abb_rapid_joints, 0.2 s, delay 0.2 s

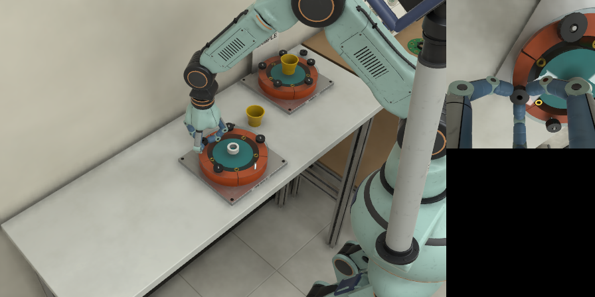R joints -20 34 99 -4 39 -152, 473 175 900, 0 0 -100, -100 9 0, 21, tips 0 -20 131, 16 7 132, -17 8 131. Torso joints 288. Base. Camera -186 945 1932, 42 -55 -72, -79 -61 1
MoveAbsJ [-19.6,34.2,99.5,-3.6,39.5,-152.5], vmax, fine, tool0;
g_MoveTo 21.2;
Set_thumb [0.0,-19.6,130.9];
Set_index [15.9,7.4,131.5];
Set_middle [-17.0,7.7,131.3];
Set_torso [287.6];
Set_base [0.0,0.0,0.0];

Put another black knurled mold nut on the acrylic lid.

MoveAbsJ [-19.5,34.2,99.7,-3.6,39.2,-152.6], vmax, fine, tool0;
g_MoveTo 6.3;
Set_thumb [0.0,-16.6,129.8];
Set_index [11.9,4.4,128.5];
Set_middle [-13.2,5.0,129.1];
Set_base [0.0,0.2,0.0];
